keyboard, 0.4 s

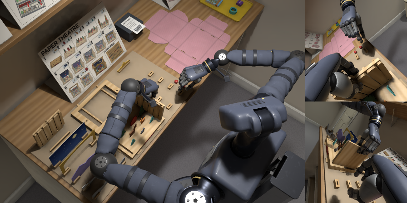R 228 1248 830, -38 91 -17, -83 -42 -36, 17, tips 14 24 124, 15 69 126, 6 43 74, -10 40 66, -21 39 60. L 70 1224 754, 3 100 2, -66 4 -75, 9, tips 15 -33 124, 20 -57 126, 4 -57 126, -12 -56 122, -29 -54 110. Base. Camera 2194, 6 85 52, 100 -7 0

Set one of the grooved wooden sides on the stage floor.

L> a1 f2 w1 k1 l1 x9
